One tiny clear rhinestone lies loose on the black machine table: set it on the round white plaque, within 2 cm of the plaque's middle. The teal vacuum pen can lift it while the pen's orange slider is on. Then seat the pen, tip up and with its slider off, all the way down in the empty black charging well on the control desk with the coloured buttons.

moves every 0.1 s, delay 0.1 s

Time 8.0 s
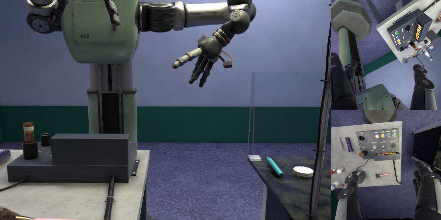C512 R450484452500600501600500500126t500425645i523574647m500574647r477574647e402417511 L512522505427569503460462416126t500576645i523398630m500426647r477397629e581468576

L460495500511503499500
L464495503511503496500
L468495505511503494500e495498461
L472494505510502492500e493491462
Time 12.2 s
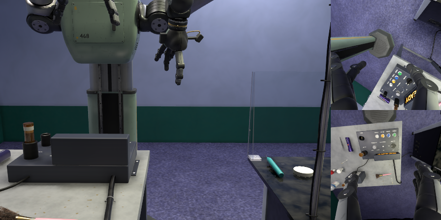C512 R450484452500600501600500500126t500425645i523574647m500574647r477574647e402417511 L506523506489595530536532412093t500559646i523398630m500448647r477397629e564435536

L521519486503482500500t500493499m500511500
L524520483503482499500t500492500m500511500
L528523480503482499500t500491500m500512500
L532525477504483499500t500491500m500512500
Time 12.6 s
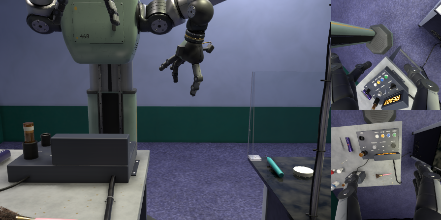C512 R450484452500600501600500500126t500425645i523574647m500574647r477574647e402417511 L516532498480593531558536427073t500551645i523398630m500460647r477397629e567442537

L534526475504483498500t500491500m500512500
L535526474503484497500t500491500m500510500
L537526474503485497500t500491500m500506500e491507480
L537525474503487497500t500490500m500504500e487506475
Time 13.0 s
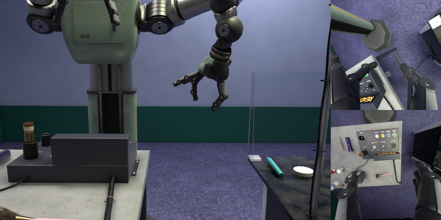C512 R450484452500600501600500500126t500425645i523574647m500574647r477574647e402417511 L532544487475591532575539447050t500542645i523398630m500473647r477397629e567447532

L539525475503487496500t500489500e486514472
L539525476503488495500t500488500e485521471
L539526477503488495500t500497499i500500499m500506498r500501501
L540526480503488494500t500492498i500502502m500515495r500505504
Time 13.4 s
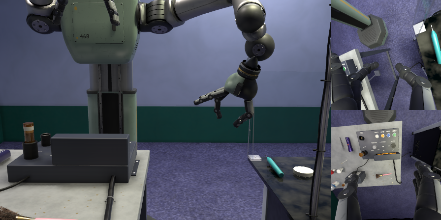C512 R450484452500600501600500500126t500425645i523574647m500574647r477574647e402417511 L550555476473591532586537465036t500530645i523398630m500476647r477397629e561453521

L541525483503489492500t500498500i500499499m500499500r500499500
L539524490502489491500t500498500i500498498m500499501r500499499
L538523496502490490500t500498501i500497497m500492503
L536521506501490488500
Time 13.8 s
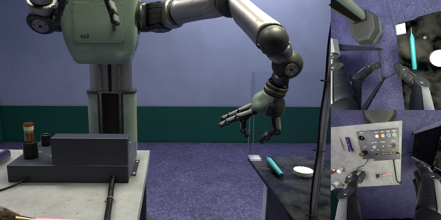C512 R450484452500600501600500500126t500425645i523574647m500574647r477574647e402417511 L569567470478592532594529483029t500527645i523400631m500480646r477398630e552465509

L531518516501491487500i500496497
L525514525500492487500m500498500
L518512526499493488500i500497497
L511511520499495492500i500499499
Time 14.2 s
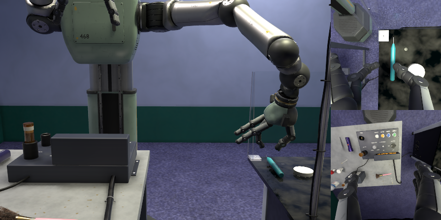C512 R450484452500600501600500500126t500425645i523574647m500574647r477574647e402417511 L582575477491594532599511496031t500526645i523398629m500477647r477398629e555472511

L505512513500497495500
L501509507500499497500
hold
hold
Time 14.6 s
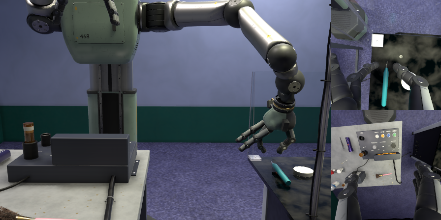C512 R450484452500600501600500500126t500425645i523574647m500574647r477574647e402417511 L585580481496595531600504500032t500525645i523397629m500476647r477398629e561472517

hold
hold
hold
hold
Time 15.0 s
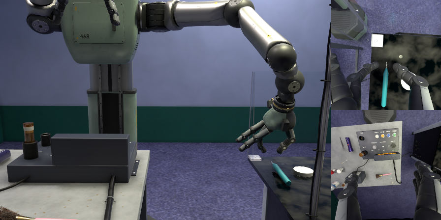C512 R450484452500600501600500500126t500425645i523574647m500574647r477574647e402417511 L585580481496595531600504500032t500525645i523397629m500476647r477398629e561472517

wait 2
L499502491496500500500
L500506481492500500500e498512498
L500510476491500500500e495516496
L500512476492500500500e491517491
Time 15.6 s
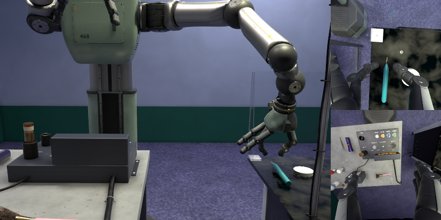C512 R450484452500600501600500500126t500425645i523574647m500574647r477574647e402417511 L585581477496597526600504499032t500525645i523397629m500476647r477398629e561474517

L499513481494500500500e490519488
L498512488
L498507495
hold
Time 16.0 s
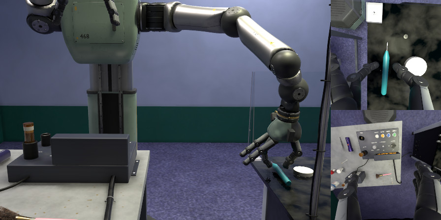C512 R450484452500600501600500500126t500425645i523574647m500574647r477574647e402417511 L585588468496598518600504499032t500525645i523397629m500476647r477398629e557481514

L499499502
hold
hold
L499501502
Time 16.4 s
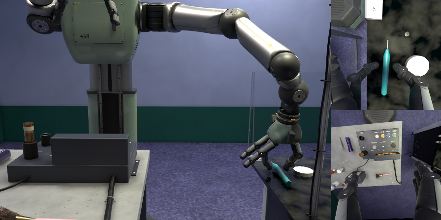C512 R450484452500600501600500500126t500425645i523574647m500574647r477574647e402417511 L585588468496598518600504499032t500525645i523397629m500476647r477398629e556481513

L499503502
L498504502
L498504501
L499498502
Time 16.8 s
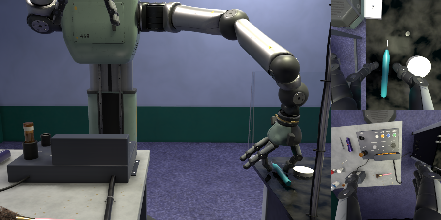C512 R450484452500600501600500500126t500425645i523574647m500574647r477574647e402417511 L585590468496598518600504499031t500525645i523397629m500476647r477398629e556482513

L498498502t500501500
hold
hold
hold
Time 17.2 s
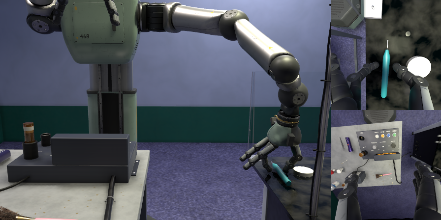C512 R450484452500600501600500500126t500425645i523574647m500574647r477574647e402417511 L585590468496598518600504499032t500526645i523397629m500476647r477398629e556482513

hold
hold
L499497501
L499496501
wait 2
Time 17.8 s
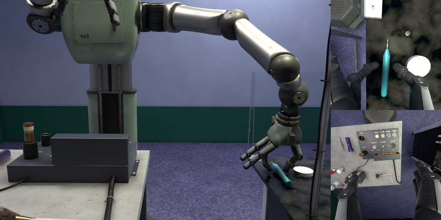C512 R450484452500600501600500500126t500425645i523574647m500574647r477574647e402417511 L585590467496598518600504499032t500526645i523397629m500476647r477398629e556482513

hold
Lt500497500m500504500
Lt500495500m500505500
Lm500505500
Lt500495500m500506500
Lt500495500m500506500
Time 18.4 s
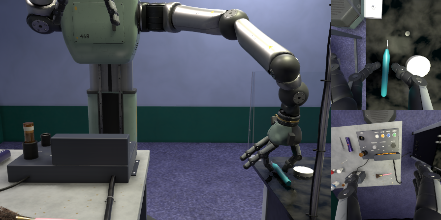C512 R450484452500600501600500500126t500425645i523574647m500574647r477574647e402417511 L586589467496598518600504499022t500521645i523397629m500481647r477398629e556482513

Lt500495500m500506500
Lt500495500m500506500
Lt500495500m500506500
Lt500499500m500502499
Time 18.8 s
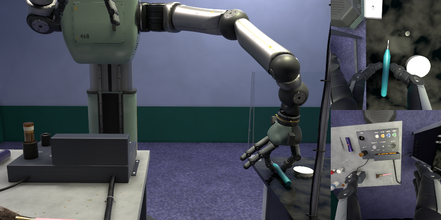C512 R450484452500600501600500500126t500425645i523574647m500574647r477574647e402417511 L585589467496598518600504499012t500517645i523397629m500486647r477398629e556482513

Lt500495498i500503502m500510496r500502502
Lt500489495i500506505m500518491r500506505
Lt500485493i500506505m500523488
Li500506505m500522489r500506505
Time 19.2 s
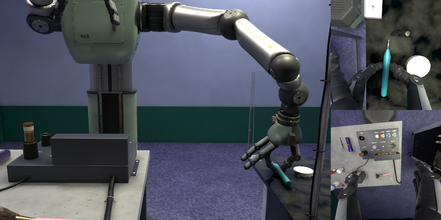C512 R450484452500600501600500500126t500425645i523574647m500574647r477574647e402417511 L586590467496598518600504499010t500516645i523402632m500488646r477402633e556482513

Li500506505r500506505
Li500507505r500507505
Li500507504r500507505
Li500507504r500506504
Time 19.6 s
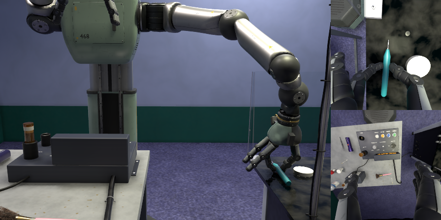C512 R450484452500600501600500500126t500425645i523574647m500574647r477574647e402417511 L585590467496598518600504499009t500515644i523408638m500488646r477408638e556482513

L499499502i500507504r500506504
L499500502i500507504
L498501502i500507504
Li500507503
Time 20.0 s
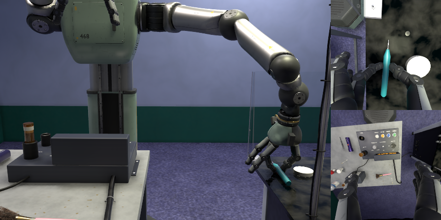C512 R450484452500600501600500500126t500425645i523574647m500574647r477574647e402417511 L586590467496598518600504499009t500515644i523416642m500488646r477414642e556482513

hold
hold
hold
L498501502
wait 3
L498502502
hold
L498502502
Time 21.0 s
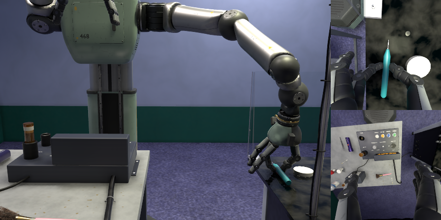C512 R450484452500600501600500500126t500425645i523574647m500574647r477574647e402417511 L586590467496598518600504499009t500515644i523422645m500488646r477415642e556483513

hold
hold
L498504500
L498506498
L498506498
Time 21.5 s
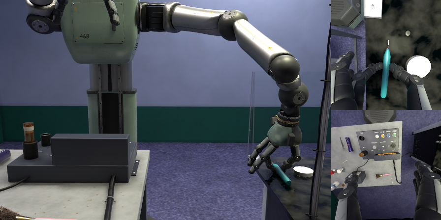C512 R450484452500600501600500500126t500425645i523574647m500574647r477574647e402417511 L586590467496598518600504499009t500515644i523422645m500488646r477415642e555483512

L498505498
L498505498
L498505499
hold
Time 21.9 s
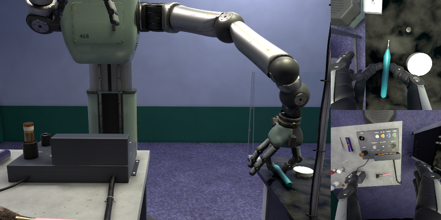C512 R450484452500600501600500500126t500425645i523574647m500574647r477574647e403417511 L586590465496598518600504500009t500515644i523422645m500488646r477415642e552485510

hold
hold
L498500501
L498496501
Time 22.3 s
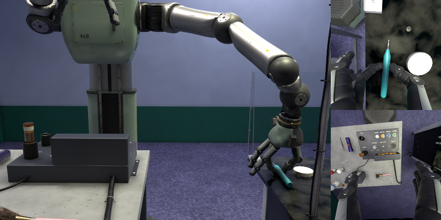C512 R450484452500600501600500500126t500425645i523574647m500574647r477574647e403417511 L585590465496598518600504500009t500515644i523422645m500488646r477415642e551485509

L497490500498499499500
L495484499496497497500
L492484497493494494500
L489488494490492491500
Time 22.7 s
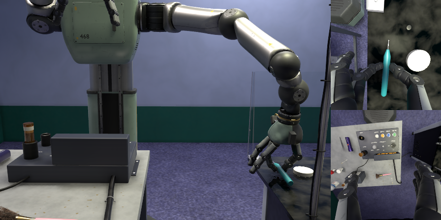C512 R450484451500600501600501500126t500425645i523574647m500574647r477574647e402417511 L585587464498599515600502501009t500516644i523422645m500488646r477415642e557480513

L488491492488491489500
L488492492488490489500
L489493494488490490500
L490493496487491489500
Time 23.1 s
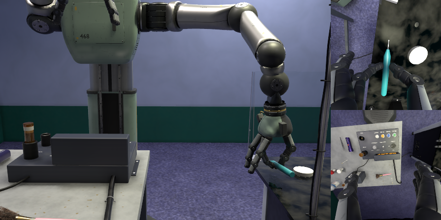C512 R450484452500600501600500500126t500425645i523574647m500574647r477574647e402417511 L581583460512599500598488516009t500516644i523422645m500488646r477415642e566475525

L492494500487492489500
L493494501486492490500
L494494504486492489500
L495494506487492489500
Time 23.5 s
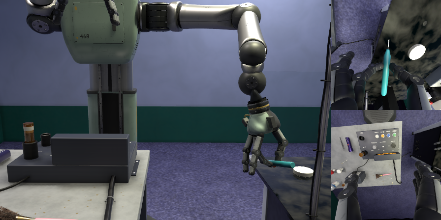C512 R450484452500600501600500500126t500425645i523574647m500574647r477574647e402417511 L578581458529594483592477532009t500516644i523422645m500488646r477415642e571475533

L496495507486493489500
L498496508486493490500
L498496509485493490500
L499496510485494490500
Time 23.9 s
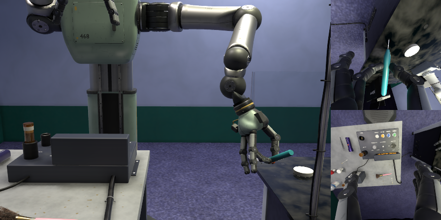C512 R450484452500600501600500500126t500425645i523574647m500574647r477574647e402417511 L577579461547583469583471548009t500516644i523422645m500488646r477415642e573476538

L500497510485494490500e498504500
L500497508485494490500
L500497506484494491500
L500498506484494491500
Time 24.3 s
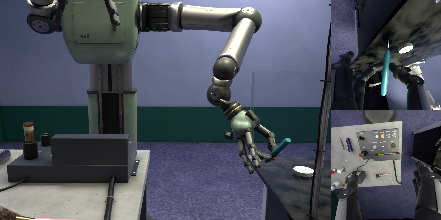C512 R450484452500600501600500500126t500425645i523574647m500574647r477574647e402417511 L577577464562566457573472562009t500516644i523422645m500488646r477415642e574478539

L501497505484494491500
L501497504484494491500
L501498502484494491500
L501498500484495492500
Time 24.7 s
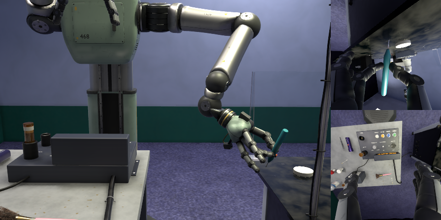C512 R450484452500600501600500500126t500425645i523574647m500574647r477574647e402417511 L579576466573546450563479575009t500516644i523422645m500488646r477415642e572483537

L500498499484495492500
L500498498485495493500
L500499499486495494500
L500499498488496495500
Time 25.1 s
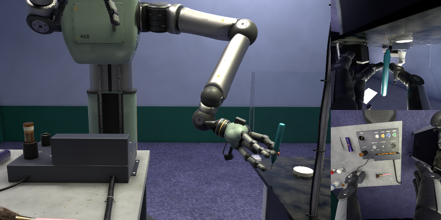C512 R450484452500600501600500500126t500425645i523574647m500574647r477574647e402417511 L580575465583523448554493584009t500516644i523422645m500488646r477415642e567491530

L500502499492497496500
L500504499494498497500
L500503500
hold
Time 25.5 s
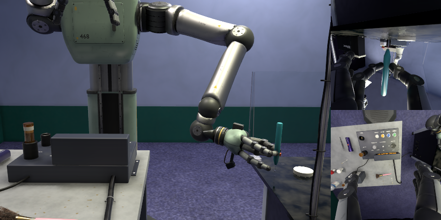C512 R450484452500600501600500500126t500425645i523574647m500574647r477574647e402417511 L580576464586513450550500586009t500516644i523422645m500488646r477415642e564494528

hold
L499500501
L499502501
L498503501
L498502501
